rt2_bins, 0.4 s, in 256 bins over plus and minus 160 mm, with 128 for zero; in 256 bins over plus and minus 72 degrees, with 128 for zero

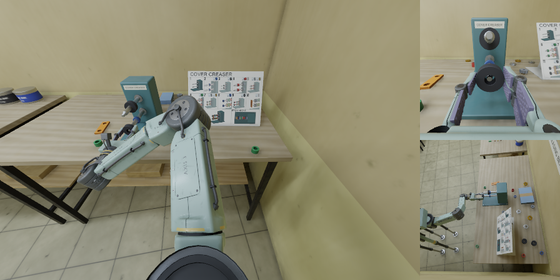R 814 241 95, 98 -18 0, -18 -98 -1, 52. Base. Head -12 40. Camera 239 -17 474, 75 -15 -64, -20 -98 0

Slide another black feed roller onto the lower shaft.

0 136 127 128 128 128 128 166 128 128 128 128 128
